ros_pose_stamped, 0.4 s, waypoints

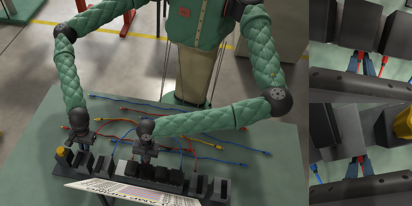R 926 -224 918, 24 6 -97, 22 -98 0, 13. L 863 59 919, 24 6 -97, 22 -98 -1, 13. Base. Camera 1284 293 1991, -55 -25 -79, -41 91 0
right_pose: {position: {x: 0.9256, y: -0.2243, z: 0.9180}, orientation: {x: -0.986, y: -0.111, z: -0.124, w: 0.015}}
right_gripper: {position: 0.0134}
left_pose: {position: {x: 0.8627, y: 0.0586, z: 0.9186}, orientation: {x: -0.987, y: -0.108, z: -0.122, w: 0.016}}
left_gripper: {position: 0.0134}
base: {forward: 0.0000, left: 0.0000, turn_left: 0.000}

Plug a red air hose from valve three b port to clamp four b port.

right_pose: {position: {x: 0.9287, y: -0.2240, z: 0.9177}, orientation: {x: -0.985, y: -0.110, z: -0.129, w: 0.016}}
right_gripper: {position: 0.0004}
left_pose: {position: {x: 0.8664, y: 0.0600, z: 0.9167}, orientation: {x: -0.986, y: -0.109, z: -0.127, w: 0.016}}
left_gripper: {position: 0.0000}
base: {forward: 0.0002, left: 0.0000, turn_left: 0.000}
